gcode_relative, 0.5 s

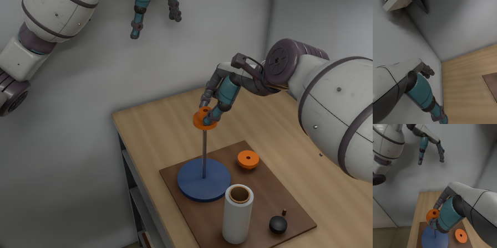R 667 74 251, -41 32 -85, 62 78 0, 16, tips 22 33 153, 23 83 154, 9 56 79. L 762 347 341, 0 0 -100, -100 0 0, 119, tips 21 13 152, 30 -130 154, 6 -130 154. Camera 192 -350 767, 52 54 -66, 71 -71 -2

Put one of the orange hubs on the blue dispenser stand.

T1 G91 G1 X-1.0 Y0.2 Z-9.9 A0.0 B0.0 C0.0 S1.2
T1 M100 (thumb) 1.2 1.3 -0.2
T2 G91 G1 X0.0 Y-0.2 Z0.0
